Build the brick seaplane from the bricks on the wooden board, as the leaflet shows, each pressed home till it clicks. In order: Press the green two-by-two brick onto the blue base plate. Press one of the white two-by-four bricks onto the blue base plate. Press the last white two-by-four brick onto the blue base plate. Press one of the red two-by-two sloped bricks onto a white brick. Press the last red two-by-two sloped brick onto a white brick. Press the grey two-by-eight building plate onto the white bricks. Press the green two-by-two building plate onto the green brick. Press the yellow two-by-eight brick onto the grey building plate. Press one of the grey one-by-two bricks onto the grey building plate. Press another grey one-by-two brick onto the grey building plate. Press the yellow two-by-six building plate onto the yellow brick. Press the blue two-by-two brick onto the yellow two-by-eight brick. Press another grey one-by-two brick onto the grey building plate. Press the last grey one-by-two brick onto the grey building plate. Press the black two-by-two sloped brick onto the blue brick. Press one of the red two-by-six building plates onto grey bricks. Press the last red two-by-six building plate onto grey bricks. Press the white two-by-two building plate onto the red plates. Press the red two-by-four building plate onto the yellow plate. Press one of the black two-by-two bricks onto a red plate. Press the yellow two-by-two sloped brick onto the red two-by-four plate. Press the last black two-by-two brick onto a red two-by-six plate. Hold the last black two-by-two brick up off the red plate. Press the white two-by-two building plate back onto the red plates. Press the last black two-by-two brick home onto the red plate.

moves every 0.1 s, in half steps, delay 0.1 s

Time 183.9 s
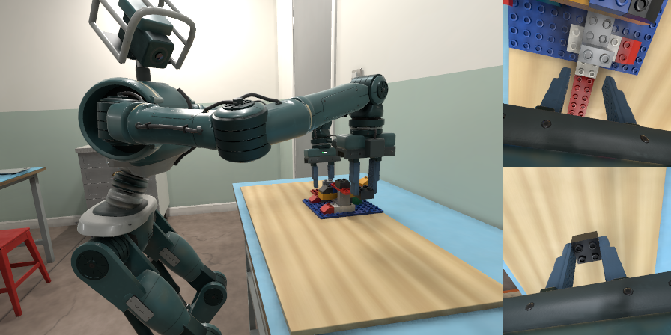C512 R563551401500600498599501517031e499512362 L561571480502599484402499482042e504510540

L500520497
L501538494
L501536494
L500522497
L500512497
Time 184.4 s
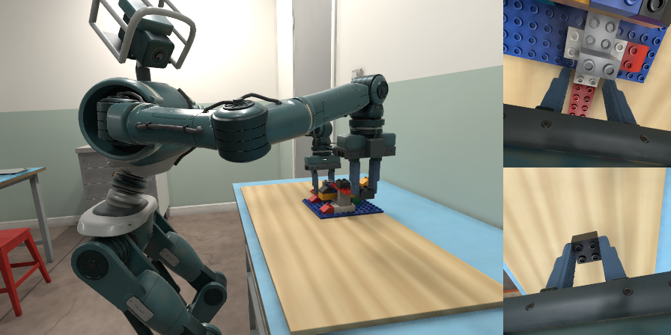C512 R563551401500600498599501517031e499512362 L561577479502599483402499482042e504513538

hold
L500502500
L500500500500500500460
L500500500500500500460
L500500500500500500464
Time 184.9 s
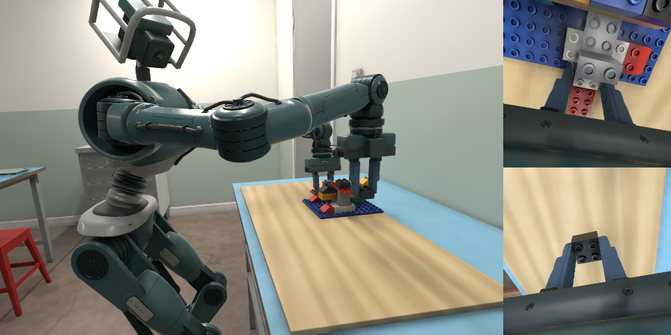C512 R563551401500600498599501517031e499512362 L561578478502599483402499482032e504514538

hold
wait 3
L500494500
L500488503
L501480504
L501474504
